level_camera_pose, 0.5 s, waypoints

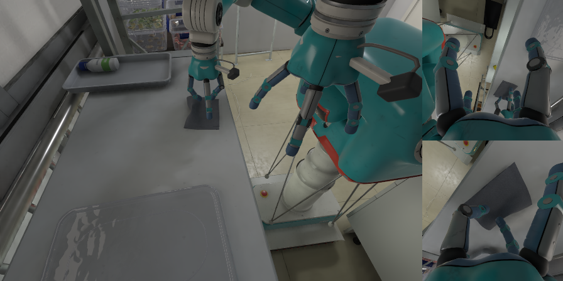R -22 353 462, -1 100 0, -99 -1 -11, 20, tips 0 -17 122, 96 0 109, 0 17 122, -96 0 109. L 136 213 230, 0 100 1, -40 1 -92, 126, tips 0 73 123, 73 0 123, 0 -73 123, -73 0 123. Camera 1328, -1 77 64, 100 2 0
R495588365499600500401499489020t500500500i500500500m500500500r500500500 L534553307500600501460501408126t500500500i500500500m500500500r500500500

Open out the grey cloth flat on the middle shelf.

R495589365499600500401499489016t500501501i499500500m500499501
